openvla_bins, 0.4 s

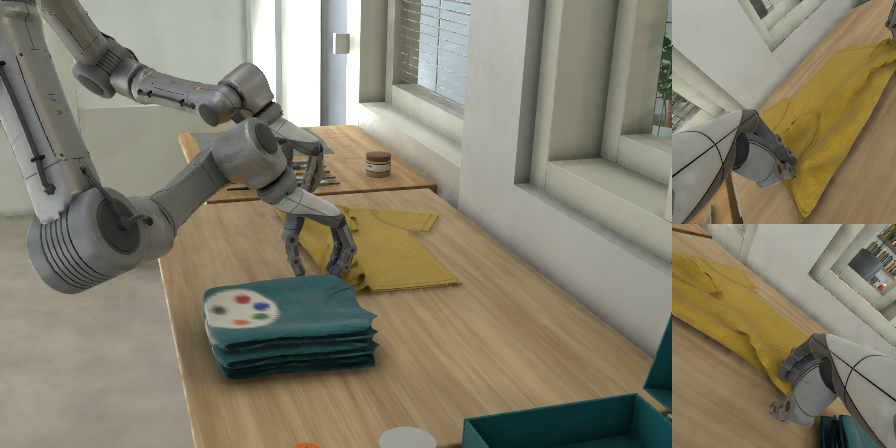R -32 69 1315, -1 94 33, 96 -8 26, 37, tips 14 24 134, 25 77 135, 6 78 135, -11 78 131. L -68 -65 1631, 2 94 33, -99 -2 11, 0, tips 17 -40 135, 25 -54 136, 8 -54 136, -11 -52 132. Base. Camera 532, 1 -94 -33

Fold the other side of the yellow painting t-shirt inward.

127 128 128 128 128 128 91 128 128 128 128 128 128 128 128 128 128 128 128 126 128 128 128 128 128 0 128 128 128 128 128 128 128 128 128 128 128 128 128 128 128
